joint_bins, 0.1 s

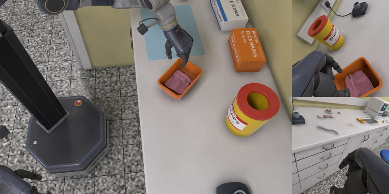R joints 74 88 -83 118 65 -59 66, 490 -221 172, 14 33 -93, 98 -18 8, 28, tips 15 17 124, 15 77 125, 7 44 75, -10 40 66, -22 39 59. L joints 70 66 -58 98 58 -86 11, 510 375 156, 0 0 -100, -100 2 0, 24, tips 15 -20 124, 15 -74 125, 6 -43 74, -10 -40 66, -21 -39 60. Torso joints 567. Camera 790 -129 900, -31 37 -87, 77 64 -1

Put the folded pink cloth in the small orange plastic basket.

done
